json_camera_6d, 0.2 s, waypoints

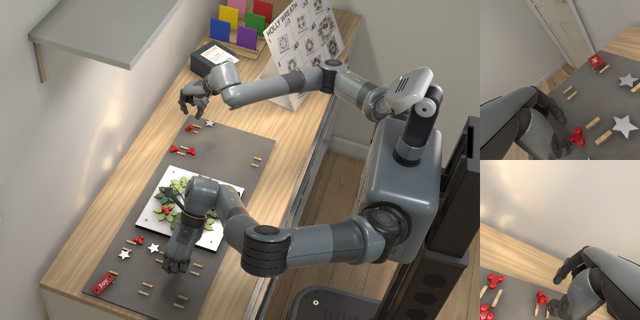R -147 -149 2017, -7 68 73, -79 -48 37, 12, tips 17 26 123, 25 67 125, 6 44 75, -13 40 67. L -167 273 1701, -7 67 74, 37 -67 64, 12, tips 17 -27 123, 25 -66 125, 6 -44 75, -13 -40 67. Base. Camera 1486, 7 -68 -73
{"right": {"position": [-0.147, -0.149, 2.017], "rotation": [-0.607, 0.554, -0.570, -0.792, -0.484, 0.373], "gripper": 0.012, "thumb": [0.017, 0.026, 0.123], "index": [0.025, 0.067, 0.125], "middle": [0.006, 0.044, 0.075], "ring": [-0.013, 0.040, 0.067]}, "left": {"position": [-0.167, 0.273, 1.701], "rotation": [-0.924, -0.325, 0.201, 0.375, -0.670, 0.641], "gripper": 0.012, "thumb": [0.017, -0.027, 0.123], "index": [0.025, -0.066, 0.125], "middle": [0.006, -0.044, 0.075], "ring": [-0.013, -0.040, 0.067]}, "base": [0.000, 0.000, 0.000]}

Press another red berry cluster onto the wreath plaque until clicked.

{"right": {"position": [-0.147, -0.149, 2.017], "rotation": [-0.607, 0.554, -0.570, -0.792, -0.484, 0.373], "gripper": 0.013, "thumb": [0.017, 0.026, 0.123], "index": [0.025, 0.066, 0.124], "middle": [0.006, 0.044, 0.075], "ring": [-0.013, 0.040, 0.067]}, "left": {"position": [-0.168, 0.270, 1.705], "rotation": [-0.925, -0.319, 0.207, 0.374, -0.663, 0.648], "gripper": 0.012, "thumb": [0.017, -0.026, 0.123], "index": [0.025, -0.067, 0.125], "middle": [0.006, -0.044, 0.076], "ring": [-0.013, -0.040, 0.067]}, "base": [0.000, 0.000, 0.000]}
